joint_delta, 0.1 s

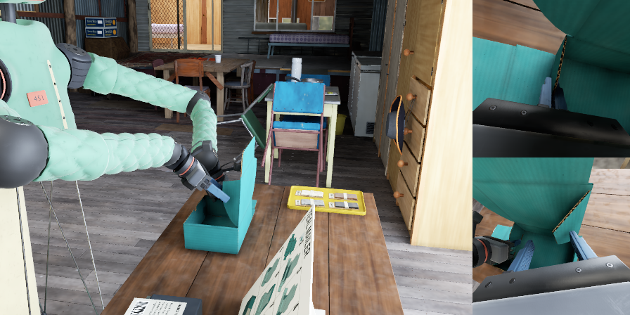R joints 87 42 -107 126 -152 56 -102, 706 -23 165, 65 37 -67, 49 -87 -1, 70. L joints 62 48 -89 119 36 -76 81, 698 157 20, 47 1 -88, 5 -100 1, 3. Torso joints 723. Base. Camera 1018 -1161 646, -22 93 -30, 97 23 1

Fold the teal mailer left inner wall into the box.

R502464504466512498503499 L494496493497474497510498 T499 B500500500
